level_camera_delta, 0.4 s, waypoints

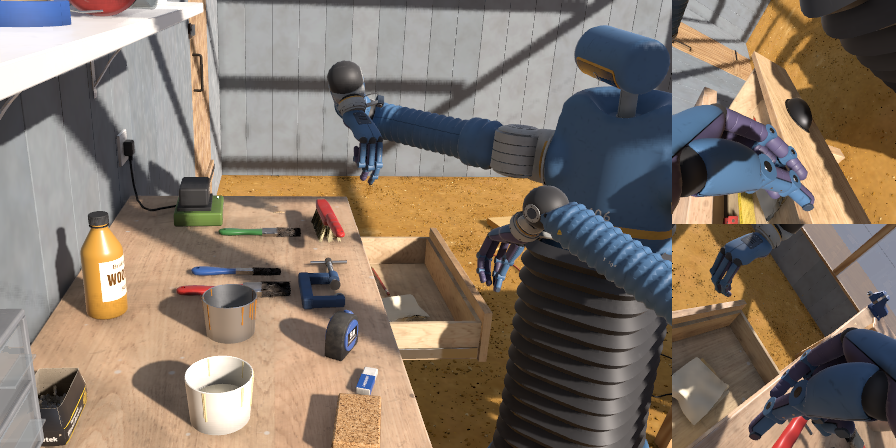R 85 422 1470, 0 100 0, 43 0 -90, 10, tips 17 24 144, 15 64 142, 6 35 81, -9 31 70. L 370 601 1287, -21 98 -2, 21 2 -98, 8, tips 15 -30 144, 23 -53 142, 6 -53 142, -10 -53 138. Camera 742, 1 35 94, 100 -3 0

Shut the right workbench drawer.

R499500500500500500499t499495498i500500500m500500501r500500500 L516538567495512514501t500501500i500499500m500500500r500500500
